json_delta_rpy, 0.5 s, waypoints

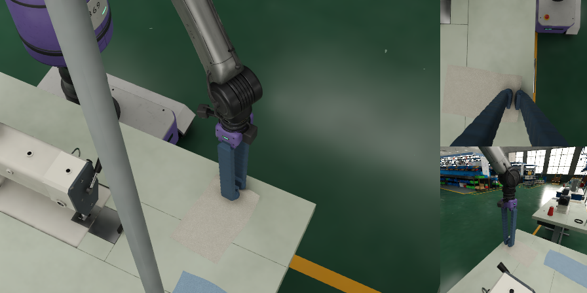R 742 -325 826, 0 0 -100, 9 100 0, 7. Camera 1075 -1035 2330, -24 46 -86, 90 44 -1

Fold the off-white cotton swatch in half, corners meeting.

{"arm": {"position": {"x": -0.4, "y": -2.6, "z": -0.8}, "rotation": {"roll": 0.4, "pitch": -0.3, "yaw": 0.0}, "grip": 0.01}}
